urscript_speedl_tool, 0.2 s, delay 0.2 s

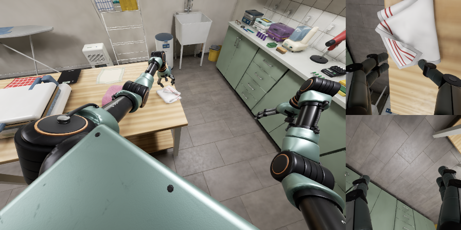R 519 519 313, 0 100 0, -85 0 53, 126, tips 0 -75 146, 12 74 147, -12 74 147. L -43 587 695, 18 97 15, -95 21 -24, 56, tips 0 37 146, 12 -36 147, -12 -36 147. Camera 681, 0 82 57, 100 0 0

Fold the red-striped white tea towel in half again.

speedl(in_tool([0.000, 0.000, 0.000, 0.00, 0.00, 0.00]), a=5) # right
rq_move(0) # right
set_thumb([0.000, 0.000, 0.000]) # right
set_index([0.000, 0.000, 0.000]) # right
set_middle([0.000, 0.000, 0.000]) # right
speedl(in_tool([-0.007, 0.053, 0.030, -0.11, -0.32, -0.71]), a=5) # left
rq_move(191) # left
set_thumb([0.000, -0.040, 0.000]) # left
set_index([0.000, 0.040, 0.000]) # left
set_middle([0.000, 0.035, 0.000]) # left
